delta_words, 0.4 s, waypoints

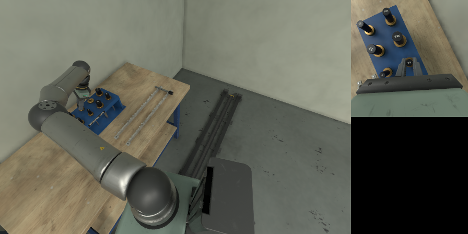R -531 670 574, -35 89 -31, -66 0 75, 16. Base. Camera 827, 0 80 60, 100 0 0

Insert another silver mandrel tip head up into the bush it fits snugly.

R down 1 tipaway 0 open 10 B500500500
